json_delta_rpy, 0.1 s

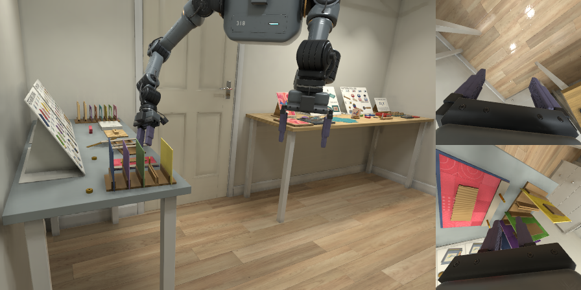R 391 -341 95, 58 22 -78, 9 94 33, 32. L 565 234 227, 0 0 -100, 0 100 0, 94. Base. Camera 1318 238 397, -92 -28 -27, -31 95 6

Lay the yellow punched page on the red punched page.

{"right": {"position": {"x": -3.0, "y": 2.6, "z": 3.2}, "rotation": {"roll": -0.5, "pitch": -3.1, "yaw": 2.6}}}
